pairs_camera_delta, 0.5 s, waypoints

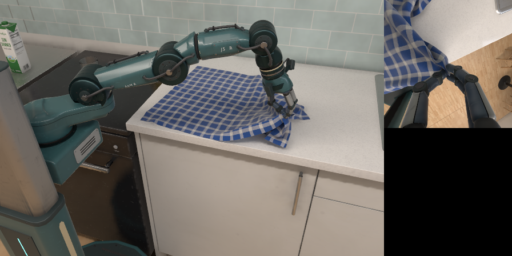R 254 -43 922, 39 75 54, 72 13 -69, 0, tips 0 -7 123, 10 2 124, -10 3 123. Camera 699, -4 -81 -58

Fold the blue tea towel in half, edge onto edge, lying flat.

position x=-1 y=-1 z=+1 thumb thumb_x=+0 thumb_y=+29 thumb_z=-20 index index_x=+0 index_y=-25 index_z=-16 middle middle_x=+0 middle_y=-22 middle_z=-13
